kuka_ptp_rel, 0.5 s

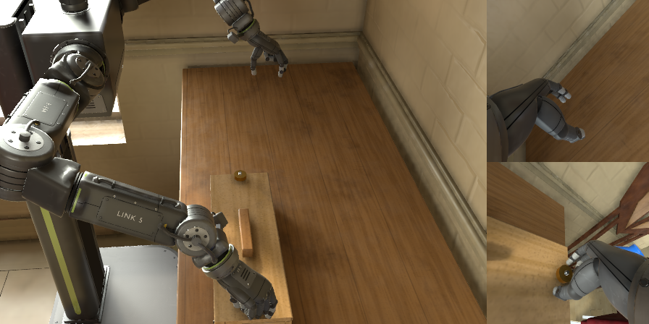R joints 46 103 -69 97 73 -33 37, 406 -601 107, 0 1 -100, 89 -45 0, 30, tips 12 10 104, 13 69 105, 5 37 62, -8 34 55, -18 33 49. L joints 100 45 -100 120 59 -71 75, 510 112 193, 0 0 -100, -99 12 0, 60, tips 12 -3 104, 20 -75 106, 6 -76 105, -8 -34 55, -18 -33 50. Torso joints 742. Base. Camera 349 -1167 893, 6 78 -62, 100 -7 0

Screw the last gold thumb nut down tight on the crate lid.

R: PTP_REL {A1 1.42, A2 1.56, A3 1.45, A4 -1.40, A5 13.92, A6 -0.32, A7 -19.45}
R: GRIP(30.0)
R: SET_ring({ring_x 0.0, ring_y 0.1, ring_z 1.0})
R: SET_little({little_x -0.2, little_y 0.0, little_z 1.1})
L: GRIP(59.9)
